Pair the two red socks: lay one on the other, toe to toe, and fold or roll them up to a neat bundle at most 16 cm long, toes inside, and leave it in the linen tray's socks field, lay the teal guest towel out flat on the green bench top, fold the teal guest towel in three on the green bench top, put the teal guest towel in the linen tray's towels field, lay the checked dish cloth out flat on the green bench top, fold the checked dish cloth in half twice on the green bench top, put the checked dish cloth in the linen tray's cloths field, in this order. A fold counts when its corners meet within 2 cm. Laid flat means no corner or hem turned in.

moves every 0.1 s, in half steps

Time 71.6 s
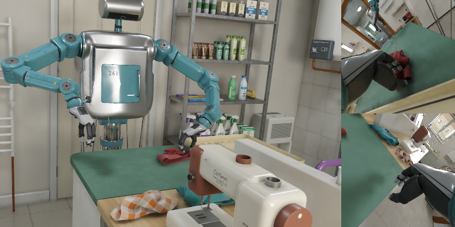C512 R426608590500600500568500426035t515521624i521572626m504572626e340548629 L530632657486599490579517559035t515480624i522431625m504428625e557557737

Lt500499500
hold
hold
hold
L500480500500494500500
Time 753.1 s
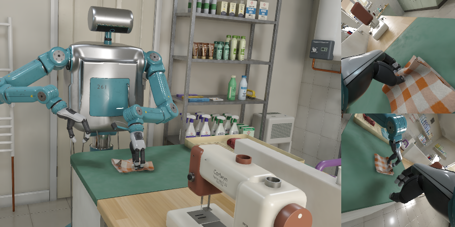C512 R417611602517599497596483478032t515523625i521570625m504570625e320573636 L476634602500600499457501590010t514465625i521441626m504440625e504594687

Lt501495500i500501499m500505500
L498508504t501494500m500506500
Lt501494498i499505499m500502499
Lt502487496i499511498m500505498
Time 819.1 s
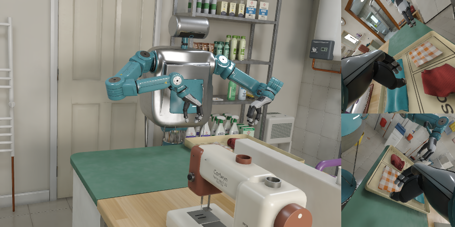C512 R533600679499600500598501522027t515526624i521568625m504568625e441565664 L613598684493600494574509567026t515474624i521433625m504433625e643572768

L506498501
L503500499500500500500
hold
R496498498t500497500i500503500m500503500 L499498502t500503500i500497500m500497500
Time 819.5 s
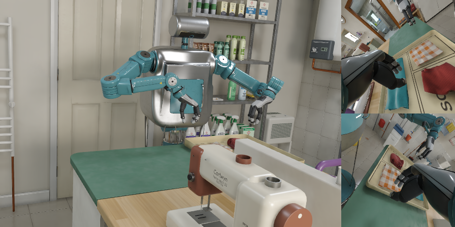C512 R531601678500600500598500521027t515526624i521568625m504568625e438564665 L614598684494600494573509567026t515474624i521433625m504433625e643572769

R478490489501506498500t500492500i500508500m500508500 L505490513500496500500t500509500i500491500m500491500
R462480481502510496500t500486500i500513500m500513500 L512482526500490500500t500514500i500486500m500486500
R452476476500512496500t500483500i500517500m500516500 L514478536500486500500t500517500i500483500m500483500
R451474473500514496500t500481500i500518500m500518500 L514480538500486500500t500518500i500482500m500482500
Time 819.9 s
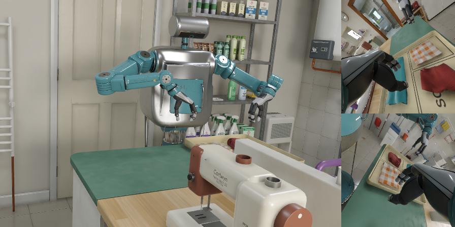C512 R524597675502600500599498515051t515514625i521580625m504580625e429560669 L615595689494600493569509572052t515486624i521419625m504419625e645570774

R451476473502514496500t500485500i500514500m500514500 L515478537502488501500t500514500i500486500m500486500
R452478474502512496500 L514478536502488501500t500509500
R452480474500512496500 L513478538500488500500
R452478476500512496500 L513474538500488500500
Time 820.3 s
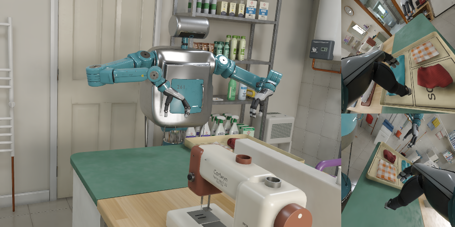C512 R514592669506600500600494506079t515499625i521594625m504594626e417552676 L619590697495600493562509578080t515500624i521406625m504406625e647564785

R454478475502512496500 L512474539502488501500
R457480474502512496500 L511478537502488501500
R472488484501508498500 L507486521500492500500
hold
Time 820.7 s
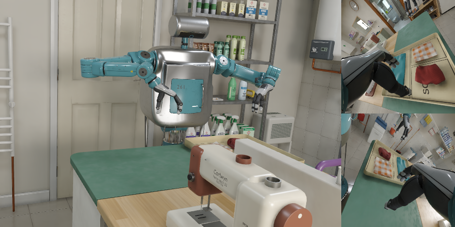C512 R505588665508600500600492498080t515499625i521594625m504594625e409545683 L621585704496600493555508583080t515501624i521406625m504406625e648557793

R501500498
R501502498500500500500
R500500500
L499500502
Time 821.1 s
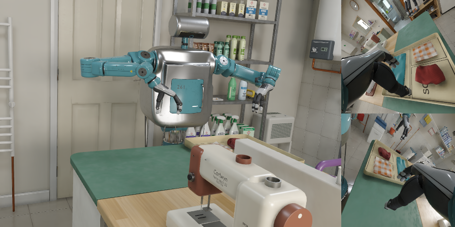C512 R505588664508600500600492497080t515499625i521594625m504594625e409545683 L621585704495600493555508583080t515501624i521406625m504406625e648558793

hold
hold
hold
hold
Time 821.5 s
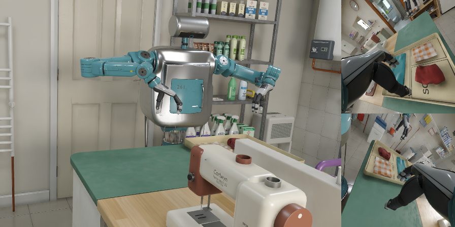C512 R505588664508600500600492497080t515499625i521594625m504594625e409545683 L621585704495600493555508583080t515501624i521406625m504406625e648557794

hold
hold
hold
hold
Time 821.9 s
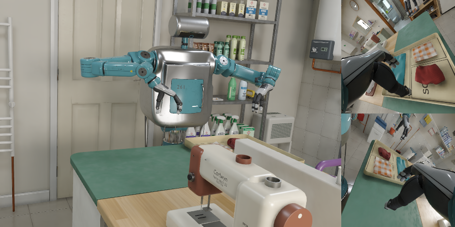C512 R505588664508600500600492497080t515499625i521594625m504594625e409545683 L621585704495600493555508583080t515501624i521406625m504406625e648557794

done
